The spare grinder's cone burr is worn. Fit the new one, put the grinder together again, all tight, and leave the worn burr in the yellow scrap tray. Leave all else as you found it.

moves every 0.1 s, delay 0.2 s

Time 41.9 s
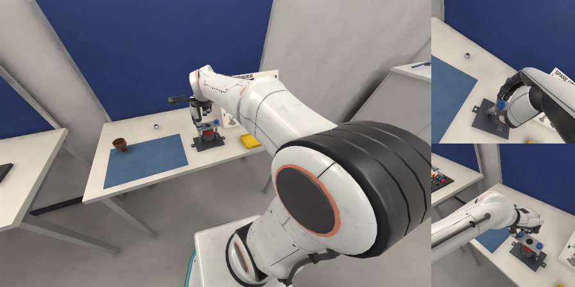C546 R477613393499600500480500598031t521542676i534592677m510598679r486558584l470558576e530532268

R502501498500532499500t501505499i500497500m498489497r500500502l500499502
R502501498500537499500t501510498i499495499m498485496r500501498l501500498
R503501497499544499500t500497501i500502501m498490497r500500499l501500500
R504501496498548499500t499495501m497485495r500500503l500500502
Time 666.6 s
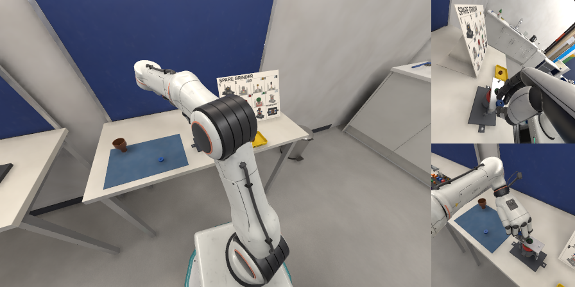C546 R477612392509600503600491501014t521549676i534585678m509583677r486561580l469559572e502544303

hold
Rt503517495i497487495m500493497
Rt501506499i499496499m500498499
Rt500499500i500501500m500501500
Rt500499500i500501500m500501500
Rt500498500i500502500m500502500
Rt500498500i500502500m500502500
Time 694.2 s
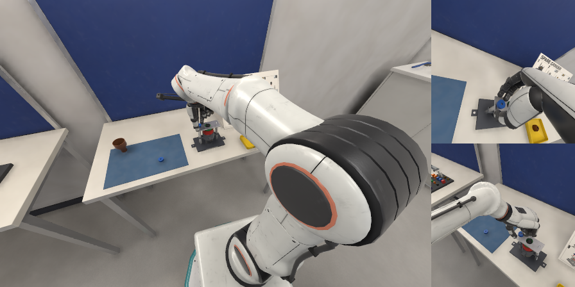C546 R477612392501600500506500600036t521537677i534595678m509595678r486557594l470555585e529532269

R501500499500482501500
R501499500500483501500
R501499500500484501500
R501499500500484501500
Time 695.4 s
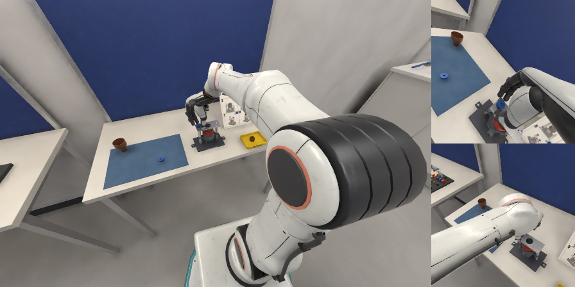C546 R477612392500600501434499575036t521537677i534595678m509595678r486557594l470555585e528532272

R501499500499477500500
R501500500499475500500
R501500500499474500500
R501501500499474500500
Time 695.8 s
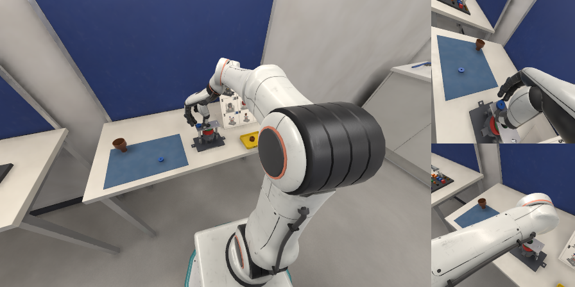C546 R478612392500600501411499546036t521537677i534595678m509595678r486557594l470555585e527533281

R501500499499474500500
R501500499499474500500
R501500500498474500500
R500501500498474500500
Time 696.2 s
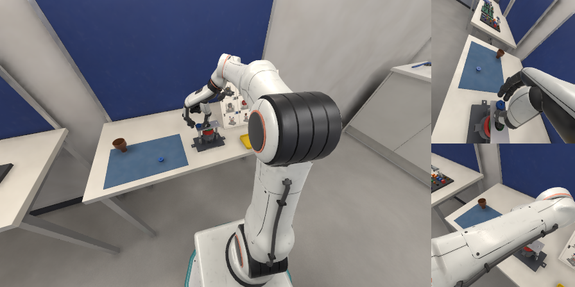C546 R478612392499600501400499507036t521537677i534595678m509595678r486557594l470555585e526536292

R500501500498473499500
R501500499499476499500
R501500499499482499500
R501500498498489499500
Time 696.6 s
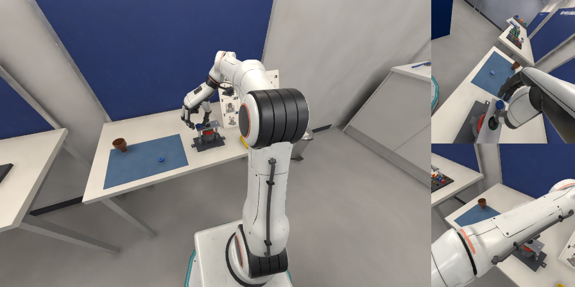C546 R478612392498600501404499473036t521537677i534595678m509595678r486557594l470555585e524541305

hold
hold
R501499499
hold
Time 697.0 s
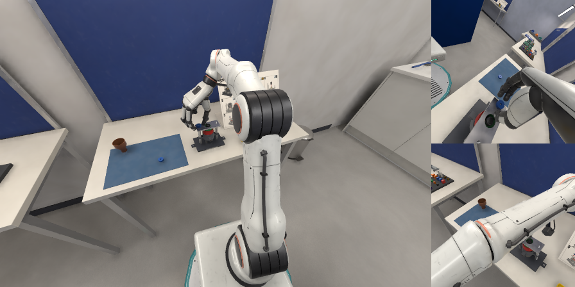C546 R478612392499600500413499451036t521537677i534595678m509595678r486557594l470555585e522544311

Rt500506500i499495500m500495500
hold
Rt500506500i500495500m500495500
Rt500505500i500495500m500495500
Rt500502500i500495500m500495500
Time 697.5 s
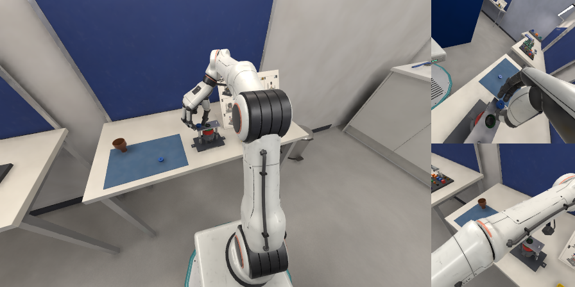C546 R478612392499600499413499451031t521541677i534593678m509593678r486557594l470555585e522544311

Rt500500499i500495500m500495500
Ri500495500m500495500
Ri500495500m500495500
Ri500499500m500499500
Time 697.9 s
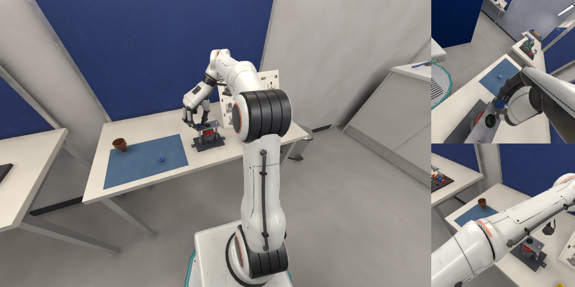C546 R478612392500600499413499451020t521544677i534586678m509586678r486557594l470555585e522544311

Rt501511498i499496499m500496498r500500498l500500499
Rt502521494i498492496m499492495r500500496l500500496
Rt503528491i498488495m499488494r500500496l501500496
Rr500500496l501501496
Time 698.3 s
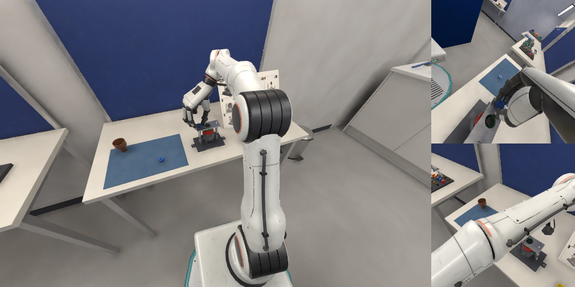C546 R478612392500600499413499451017t521544676i534583678m509583678r486557593l470555584e522544311

Ri498487496m499488495r500500496l501501496
R500499499500503500500r500500496
R500499499500508500500r500501496l500501497
R501499499501515500500m500488495r500501496l500501497
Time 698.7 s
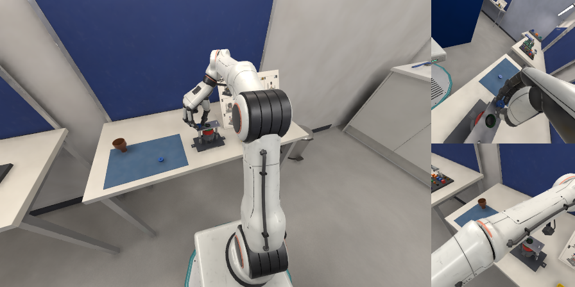C546 R478612392500600499413499451015t521546676i534582678m508583677r486557588l470556579e522544311

R501499499501522500500
R501499499501526500500r499501496l500501497
R501499499501527500500
R501499499501526501500
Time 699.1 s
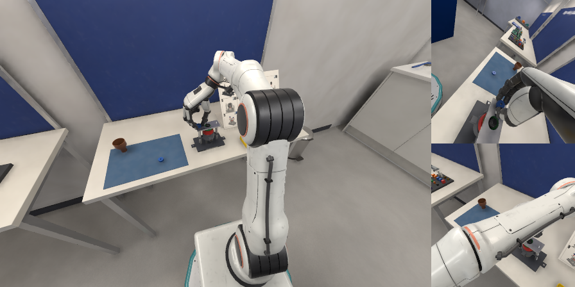C546 R478612392500600499403500476015t521546676i534582678m508582678r486558583l470557575e524541306

R501499499501526501500r500502498l500501499
R501499498501527500500
R500499498502526500500
R500499498502526500500
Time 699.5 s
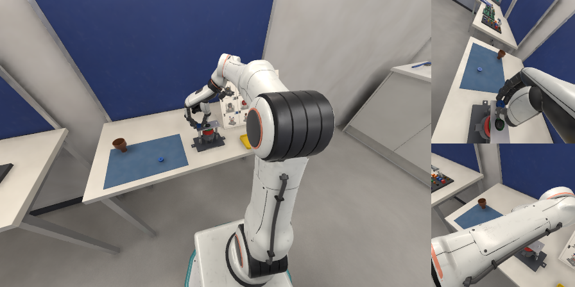C546 R478612392499600498401499516015t521546676i534582678m509582678r486560580l469559572e526536293

R500499499501526500500
R500499499501524500500
R500499499501523500500
R500499498501521499500
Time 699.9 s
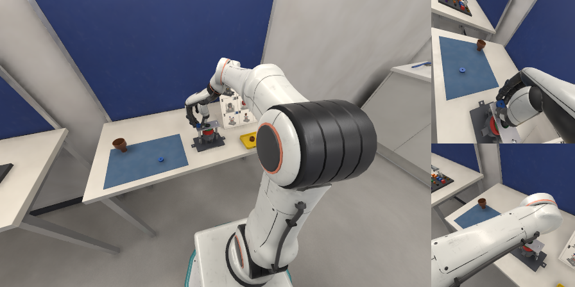C546 R478612392499600499415500552015t521546676i534582678m509582678r486560579l469559572e527533281

R500499498501520499500
R500499498501519499500
R500499498501518499500
R500499498501517499500
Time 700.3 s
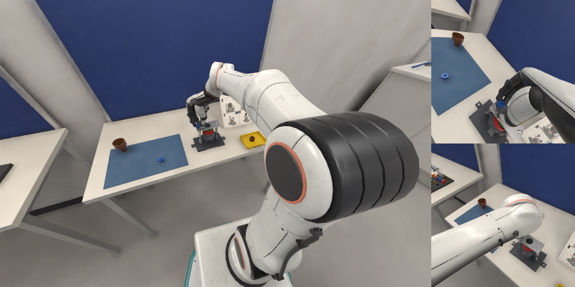C546 R478612392499600499435500576014t520546676i534582678m508582678r486560579l469559572e528532273

R500499498501516500500
R501499499500516500500
R501499499500516499500
R500499499500516499500
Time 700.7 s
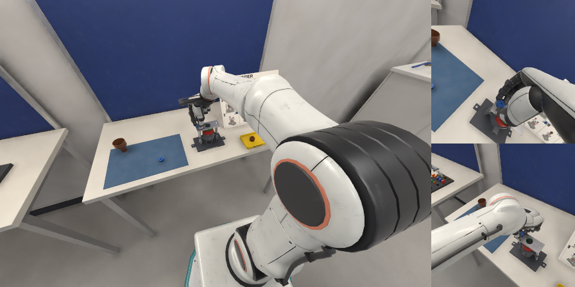C546 R478612392499600500457499590014t520546676i534582678m508582678r486560579l469559572e529532268

R500499499500517499500
R500499499500518499500
R500499499500518499500
R500499498500520499500t505525492i496487495r499501500
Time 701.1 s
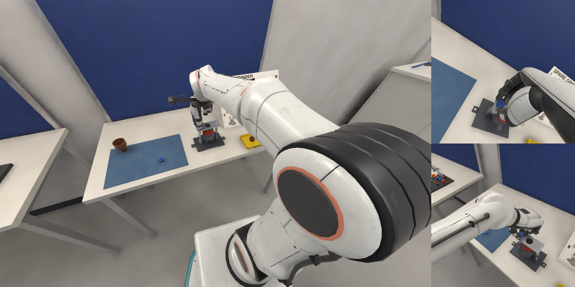C546 R478612392499600500481500598014t520546676i534582678m508582678r486560579l469559572e530532267

R500499498500523499500
R500499499500524499500
R500499499500525499500
R500499499499526499500
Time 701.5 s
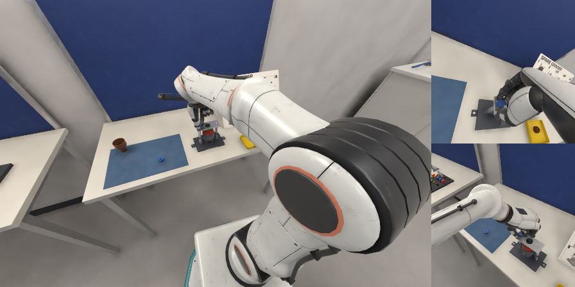C546 R478612392499600501508499600015t521547676i533583678m508582678r485561580l469559572e529532268

R500499499499527499500
R500499499499527499500
R500499499499526499500
R500499500499526499500
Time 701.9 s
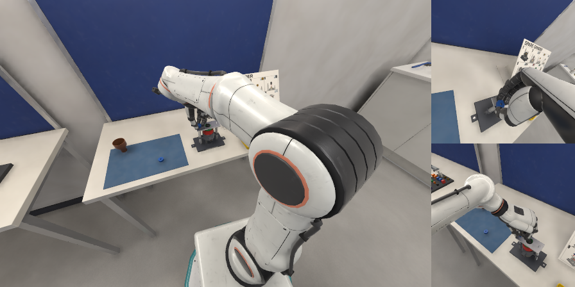C546 R478612392499600501550499586015t522547676i533583678m508582678r485561580l469559572e525532275

R500499500499527500500
R500499499499527500500
R500499500499526499500t502525491i498485494
R500499500499526499500
